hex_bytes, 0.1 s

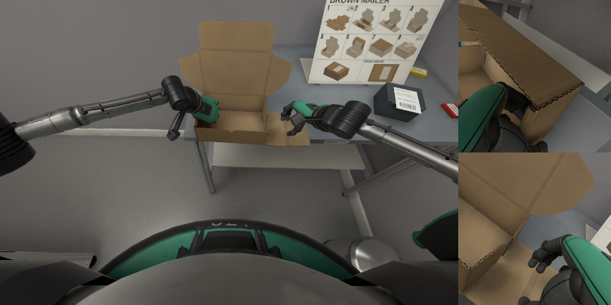R 196 453 366, -17 98 13, -10 -15 98, 42, tips 15 19 124, 24 76 125, 6 76 125, -10 40 65, -21 39 59. L -97 482 432, -31 74 60, -91 -41 4, 16, tips 12 -25 123, 24 -57 125, 6 -54 124, -10 -41 62, -22 -40 56. Base. Head 0 57. Camera 514, 0 87 50, 100 0 0

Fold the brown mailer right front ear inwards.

7B97BF7E979083B73F978800800800800800800800800800800800800800800800800800800800800800FE1800800800800800800800800800800800800800800800800800800800800
